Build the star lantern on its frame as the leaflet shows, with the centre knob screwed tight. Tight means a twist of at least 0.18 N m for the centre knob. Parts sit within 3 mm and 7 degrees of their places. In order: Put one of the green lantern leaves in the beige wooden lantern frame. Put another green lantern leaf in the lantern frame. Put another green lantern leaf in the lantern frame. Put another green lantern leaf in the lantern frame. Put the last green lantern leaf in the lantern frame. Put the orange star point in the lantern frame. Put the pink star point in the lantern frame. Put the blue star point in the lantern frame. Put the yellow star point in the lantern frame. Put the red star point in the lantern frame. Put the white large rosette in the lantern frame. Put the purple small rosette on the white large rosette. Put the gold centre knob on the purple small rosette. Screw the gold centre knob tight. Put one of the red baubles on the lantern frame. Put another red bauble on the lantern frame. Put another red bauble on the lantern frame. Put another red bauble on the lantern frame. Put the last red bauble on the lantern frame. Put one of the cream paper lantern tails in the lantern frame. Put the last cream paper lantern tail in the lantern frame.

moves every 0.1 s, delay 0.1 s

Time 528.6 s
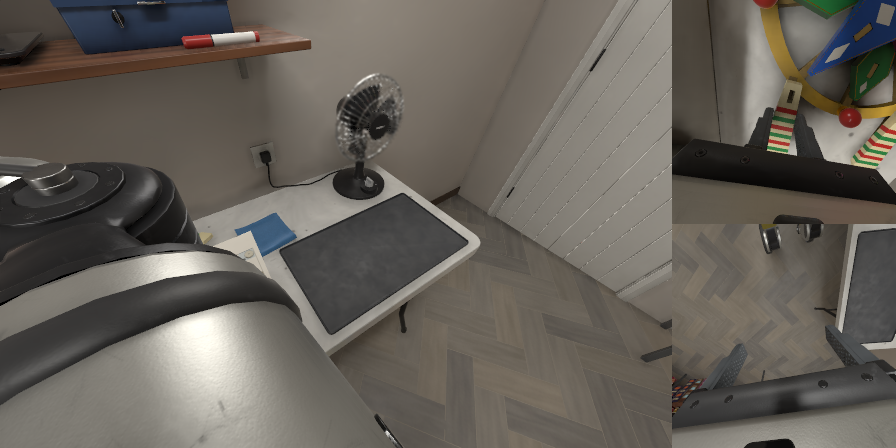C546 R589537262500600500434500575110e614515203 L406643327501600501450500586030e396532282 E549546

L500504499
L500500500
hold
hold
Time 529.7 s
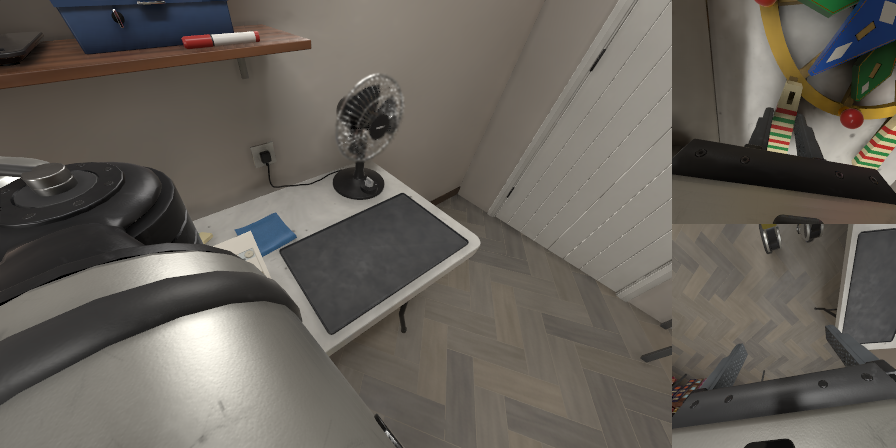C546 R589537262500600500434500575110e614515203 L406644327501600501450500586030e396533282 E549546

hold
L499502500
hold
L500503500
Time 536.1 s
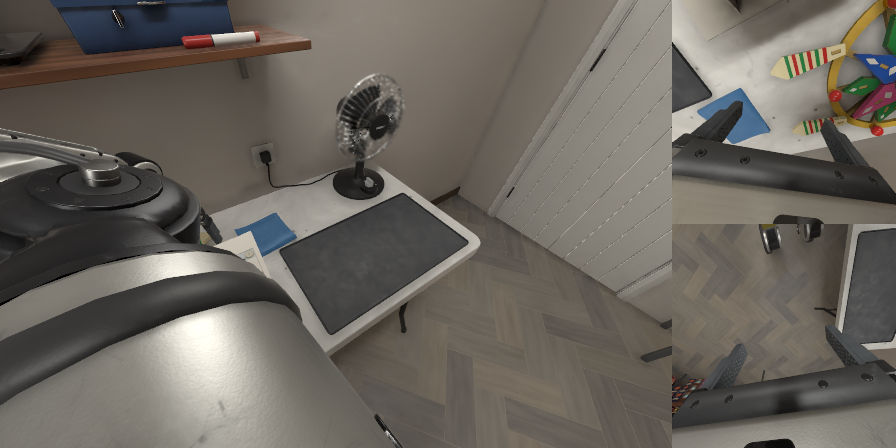C546 R589537262500600500434500575110e614515203 L419615345501599512400501497110e399515287 E549546

L509493507501484500500
L509492506501483500500
L510492506501483501500
L510492506501484501500
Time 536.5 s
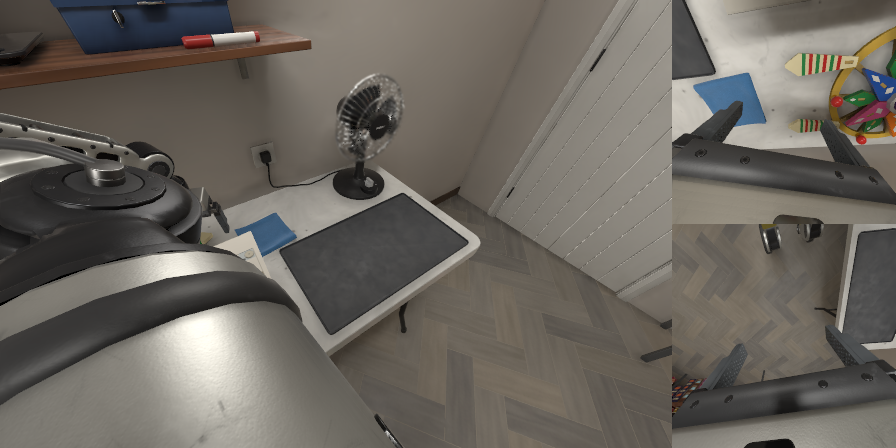C546 R589537262500600500434500575110e614515203 L423612349496599514405501469110e400514290 E549546

L510492506501484501500e501503505
L509493505502484502500e500504505
L510493505502484502500
L510493505502484502500
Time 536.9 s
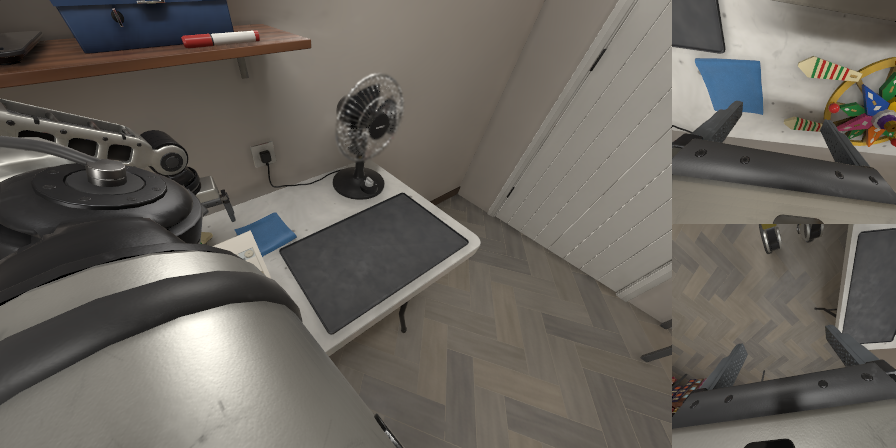C546 R589537262500600500434500575110e614515203 L427609351491599514415500447110e400515292 E549546

L510492505502484502500
L511492504503484502500
L511492503503484503500
L511493502503485503500
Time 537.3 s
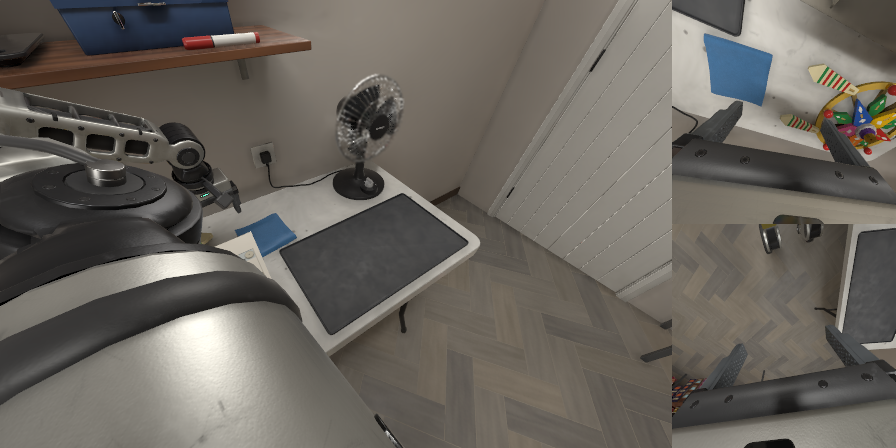C546 R589537262500600500434500575110e614515203 L431606352484598515429500430110e401516296 E549546

L510494501502488502500
L507495500502491501500
hold
L501499500
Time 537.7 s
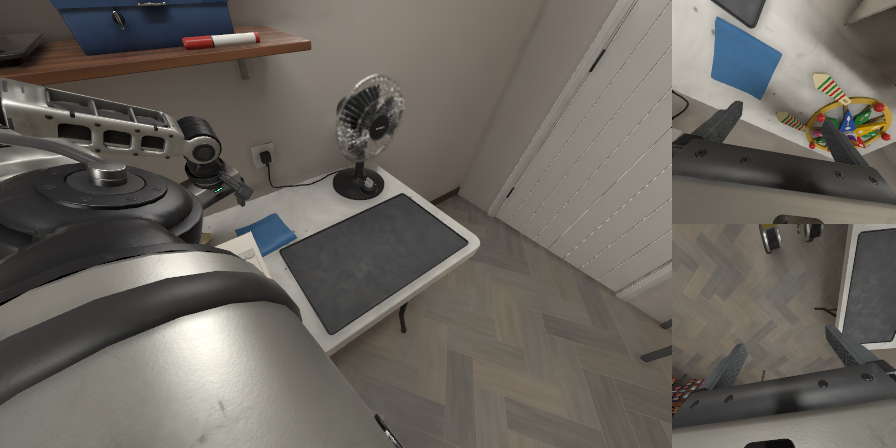C546 R589537262500600500434500575110e614515203 L435603353479597515441500419110e402516299 E549546

L500500500500500500500
hold
hold
hold
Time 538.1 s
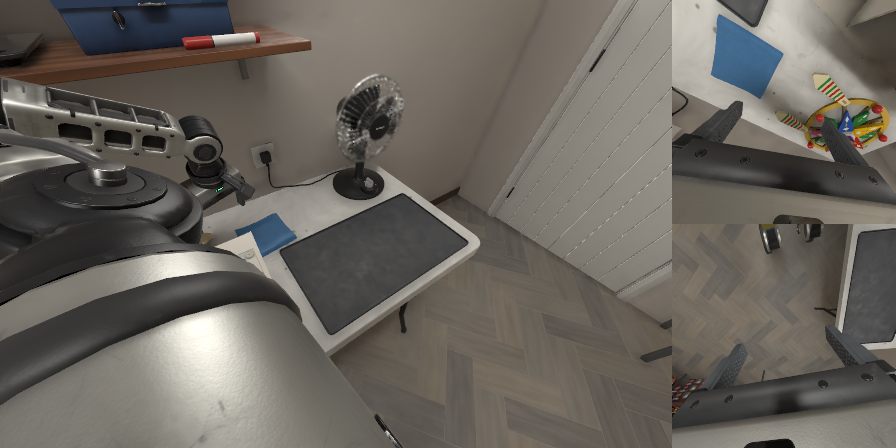C546 R589537262500600500434500575110e614515203 L435603353479597515442500419110e402516299 E549546

hold
hold
hold
hold
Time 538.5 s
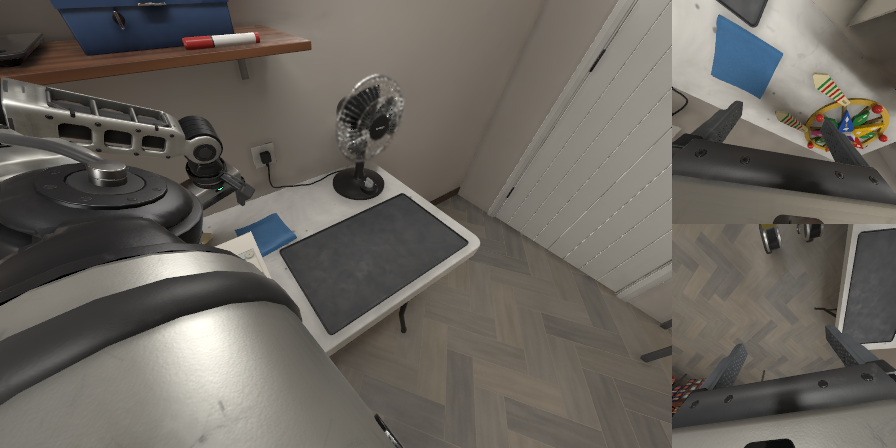C546 R589537262500600500434500575110e614515203 L435603353479597515442500419110e402516299 E549546

done
